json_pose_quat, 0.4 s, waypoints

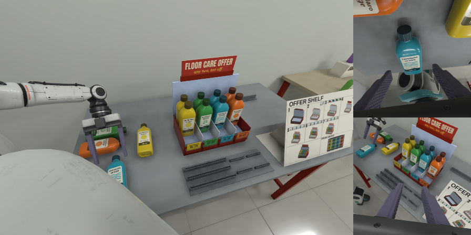R 573 -176 415, 7 74 -67, 99 -10 0, 44. L 230 437 107, -39 -57 -73, 83 -56 0, 96. Base. Head 36 42. Camera 138 49 592, 60 44 -67, 59 -81 0
{"right": {"position": [0.573, -0.176, 0.415], "rotation": [0.272, -0.679, -0.612, -0.300], "gripper": 0.044}, "left": {"position": [0.230, 0.437, 0.107], "rotation": [0.172, 0.821, 0.436, -0.326], "gripper": 0.096}, "base": [0.000, 0.000, 0.000], "head": [0.628, 0.733]}

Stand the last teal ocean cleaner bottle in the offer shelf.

{"right": {"position": [0.573, -0.175, 0.415]}, "left": {"position": [0.210, 0.414, 0.024], "rotation": [0.172, 0.822, 0.436, -0.324]}, "head": [0.627, 0.733]}
